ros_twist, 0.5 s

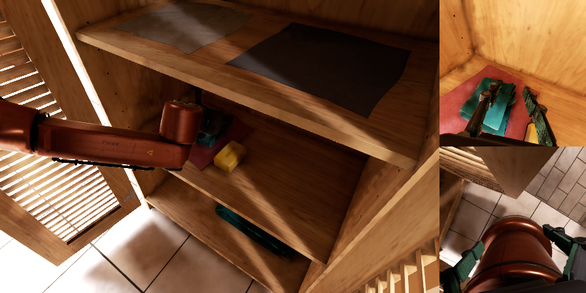R 267 -54 20, 0 0 -100, 0 -100 0, 138. L 432 642 77, 40 71 -58, 84 -53 -7, 56. Camera 346 69 550, 10 68 -73, 99 -17 -2

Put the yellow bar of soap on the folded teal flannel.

right_twist: {linear: {x: 0.000, y: 0.000, z: 0.000}, angular: {x: 0.00, y: 0.00, z: 0.00}}
right_gripper: {position: 0.138}
left_twist: {linear: {x: -0.006, y: -0.003, z: 0.008}, angular: {x: -0.02, y: -0.03, z: 0.01}}
left_gripper: {position: 0.060}
